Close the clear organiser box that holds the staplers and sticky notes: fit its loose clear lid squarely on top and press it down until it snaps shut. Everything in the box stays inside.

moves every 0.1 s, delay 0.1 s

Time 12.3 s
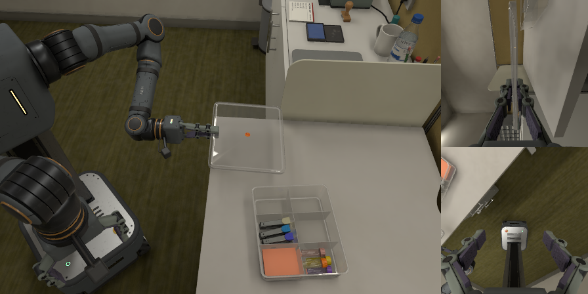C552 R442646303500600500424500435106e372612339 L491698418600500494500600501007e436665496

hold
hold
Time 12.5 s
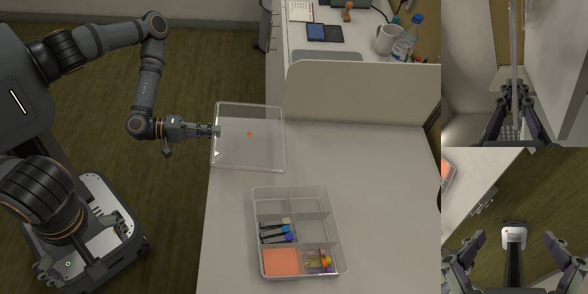C552 R442646304500600500424500435106e372612339 L492697418600500494500600501007e440661494

hold
hold
hold
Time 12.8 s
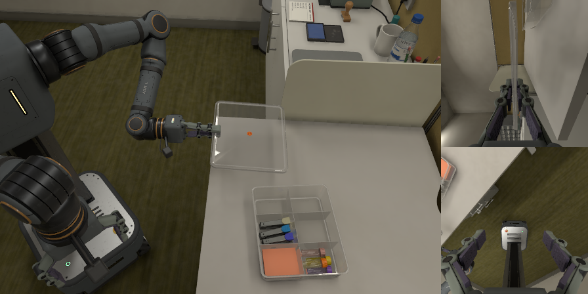C552 R442646304500600500424500435106e372612339 L492697418600500494500600501007e441660493

L501499497
L503498492
L505498485500499499500
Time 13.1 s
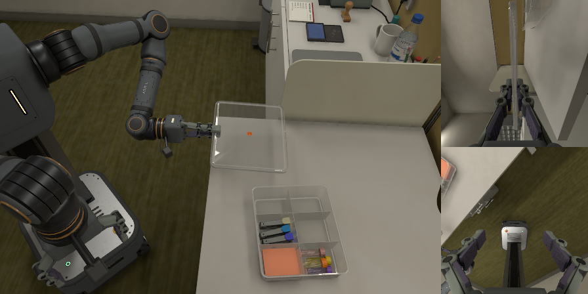C552 R442646304500600500424500435106e372612339 L492697417600500494500600501007e440661494

L506497479500499499500
L508498473
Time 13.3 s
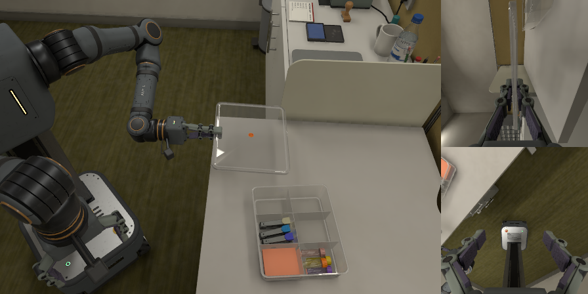C552 R442646304500600500424500435106e372612339 L493697415600500495500600501007e431673496

L510498469500500499500
L511499466500500500500
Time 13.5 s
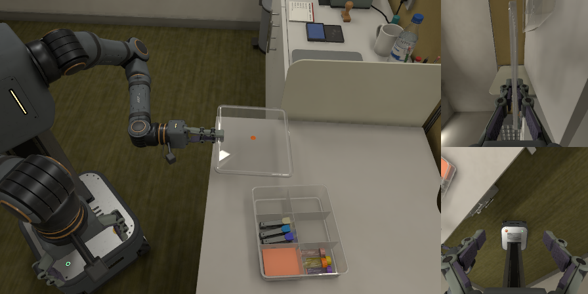C552 R442646304500600500424500435106e372612339 L495697412600500497500600501007e418689492

L511499465500499500500
L511498464
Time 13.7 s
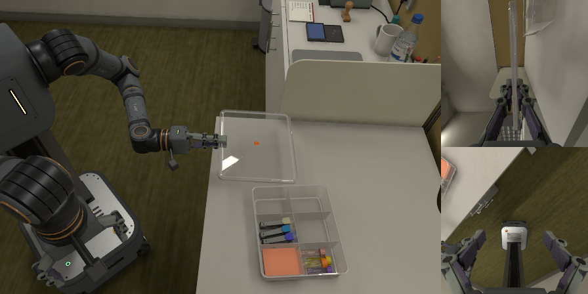C552 R442646304500600500424500435106e372612339 L497697406600500497500600501007e409701483

L511498464500499500500
L512498464
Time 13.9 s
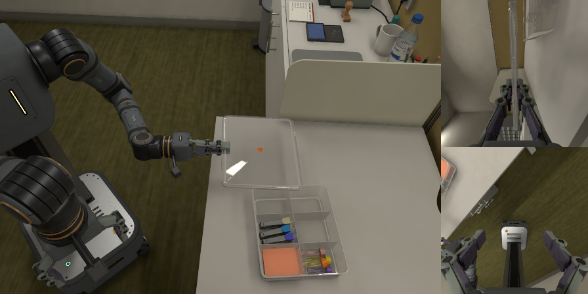C552 R442646304500600500424500435106e372612339 L499697400600500498500600500007e403709472

L512498464
L513498465499500500500
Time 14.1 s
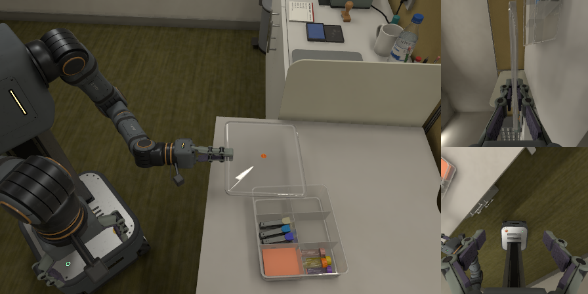C552 R442646304500600500424500435106e372612339 L501697394600500499500600501007e401713461

L513498466499499500500
L513499466
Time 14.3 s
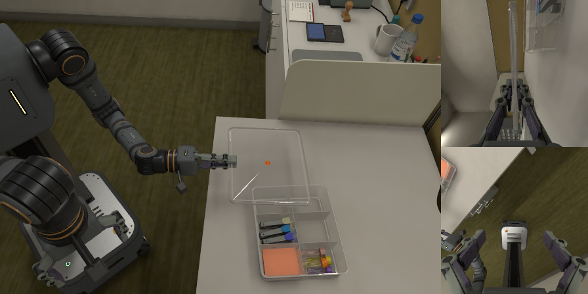C552 R442646304500600500424500435106e372612339 L504697388600501500499600500007e400716452

L513499465500499500500
L513499465
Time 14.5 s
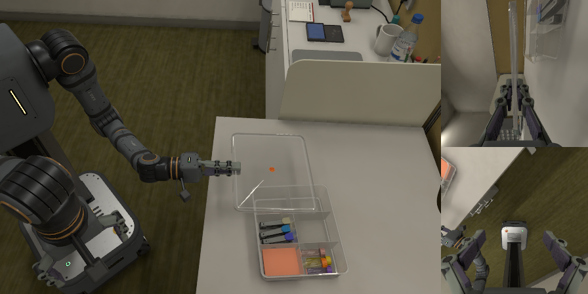C552 R442646304500600500424500435106e372612339 L506697382600501501499600500007e400717444

L512498465500499501500
L512498465
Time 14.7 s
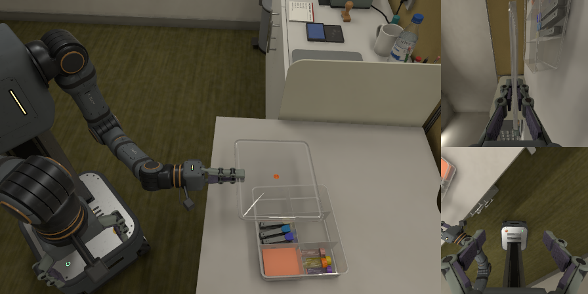C552 R442646304500600500424500435106e372612339 L509697376600501502499600500007e401717436

L511498464
L511499464500500500500
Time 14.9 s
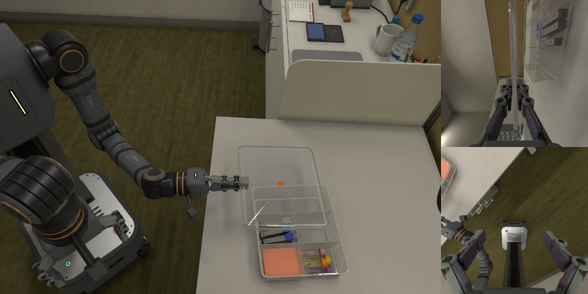C552 R442646304500600500424500435106e372612339 L511697371600502502498600500007e402716429

L511500464500500501500
L512502465
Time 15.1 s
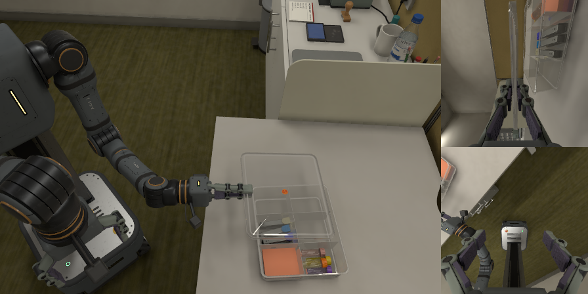C552 R442646304500600500424500435106e372612339 L513697364600502503498600500007e404714423

L512504466500500501500
L511505469500500501500
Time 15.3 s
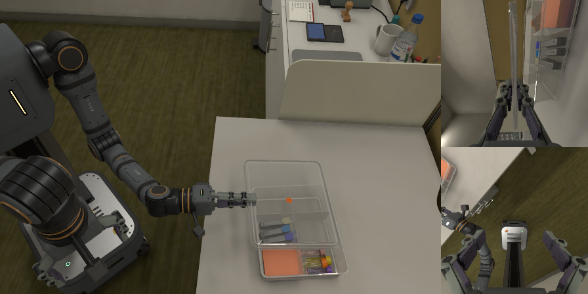C552 R442646303500600500424500435106e372612339 L515697358600502503498600500007e406713417

L510505473
L508503479500500501500
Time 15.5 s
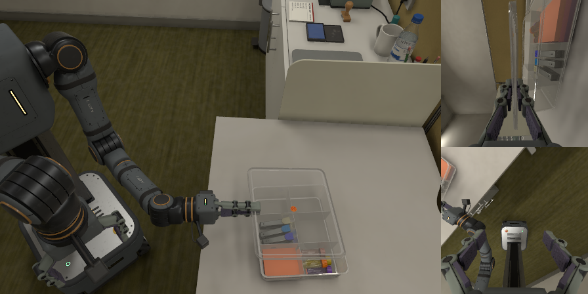C552 R442646303500600500424500435106e372612339 L517698353600503504497600500007e409710412

L506502485
L502500491
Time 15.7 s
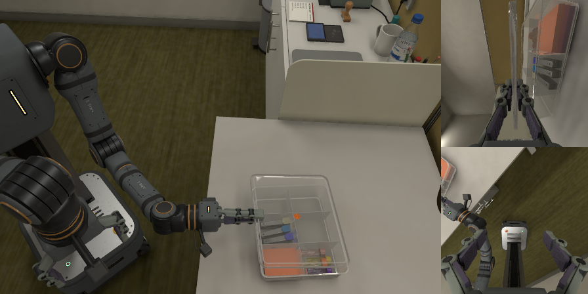C552 R442646303500600500424500435106e372612339 L519700349600503504497600500007e411708409

L500499496
hold
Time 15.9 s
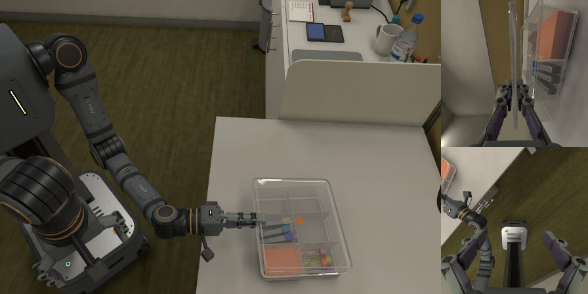C552 R442646303500600500424500435106e372612339 L520700347600504504496600500007e412707407

hold
hold
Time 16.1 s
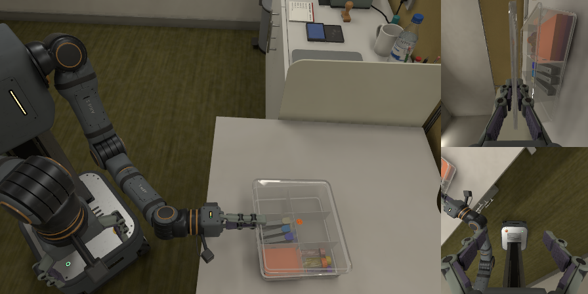C552 R442646303500600500424500435106e372612339 L520700346600504504496600500007e412707407

L499499500
L499500499
L499501498
L499501498
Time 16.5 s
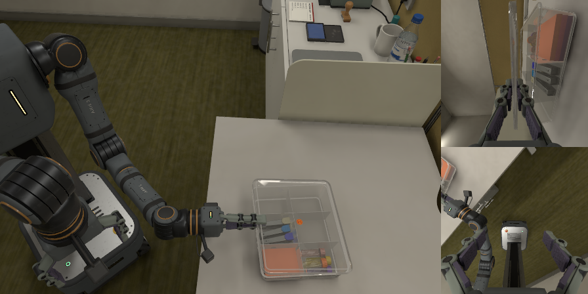C552 R442646303500600500424500435106e372612339 L520700346600504504496600500007e412707407

L499502499
L499502500
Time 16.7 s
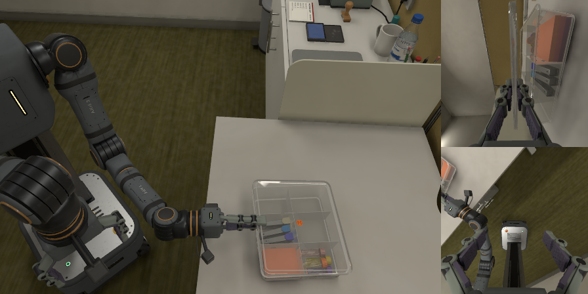C552 R442646303500600500424500435106e372612339 L520701346600504504496600500007e412707407

L499502500500500500500
L499502501
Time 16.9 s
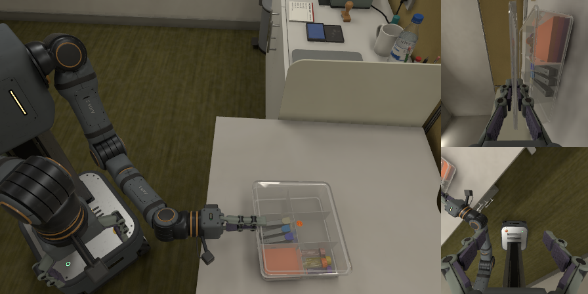C552 R442646303500600500424500435106e372612339 L520701345600504504496600500007e412707406

L499502500
L499502501500500501500
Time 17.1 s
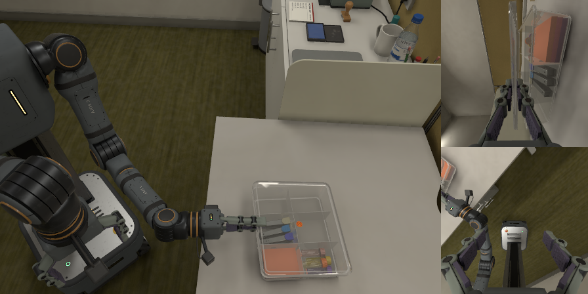C552 R442646303500600500424500435106e372612339 L520702345600504504496600500007e412707406

hold
hold
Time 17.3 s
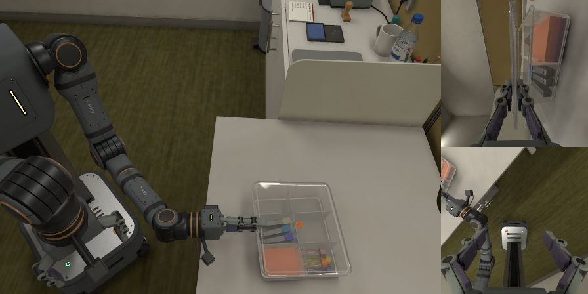C552 R442646303500600500424500435106e372612339 L520702345600504504496600500007e412707407

hold
L499499500
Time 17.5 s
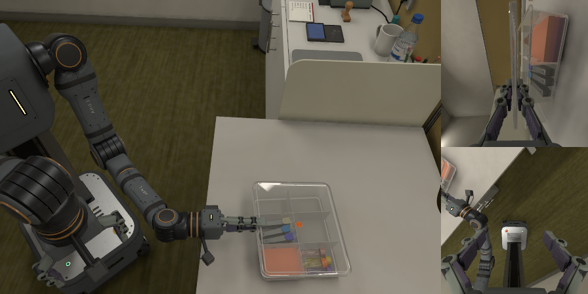C552 R442646303500600500424500435106e372612339 L520703346600505504495600500007e412707407

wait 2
L498498501
L498498502
hold
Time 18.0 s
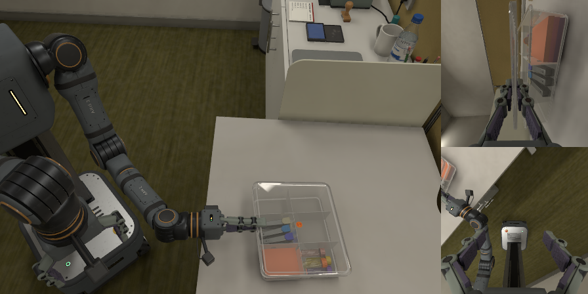C552 R442646303500600500424500435106e372612339 L520703346600505504495600500007e412707407

hold
hold
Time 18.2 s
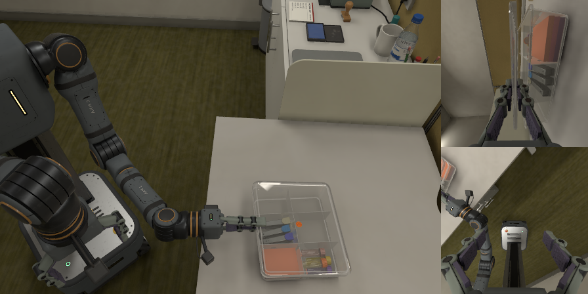C552 R442646303500600500424500435106e372612339 L520703346600505503495600500007e412707407

L499499501499499500500
hold
hold
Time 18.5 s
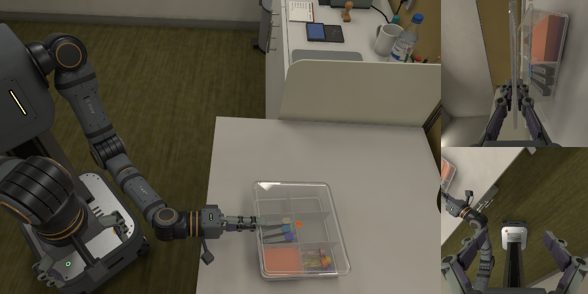C552 R442646303500600500424500435106e372612339 L520703346600505504495600500007e412707407

hold
hold
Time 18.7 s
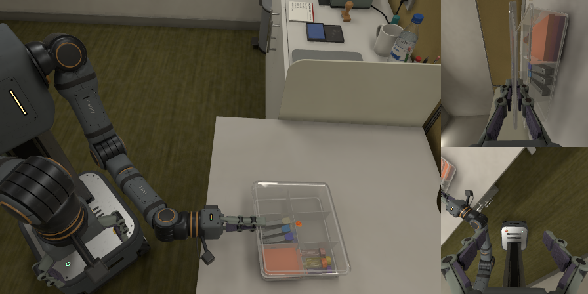C552 R442646303500600500424500435106e372612339 L520703346600505504495600499007e412707407

hold
hold
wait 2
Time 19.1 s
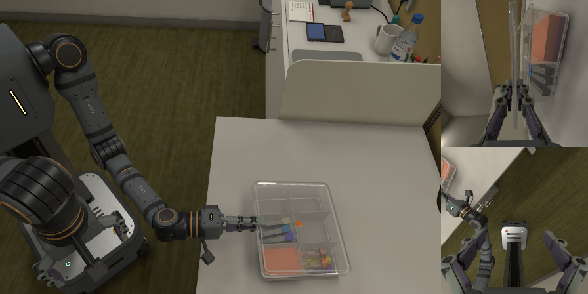C552 R442646303500600500424500435106e372612339 L520703346600505504495600499007e412707407

L498498500500500500514
L498499500500500500508
L499499501
hold
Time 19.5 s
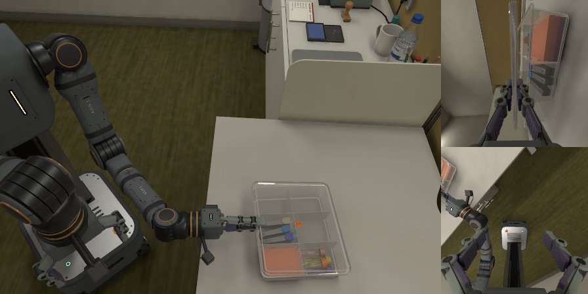C552 R442646303500600500424500435106e372612339 L520703346600506504494600499007e412707407

L500500501
L499499500
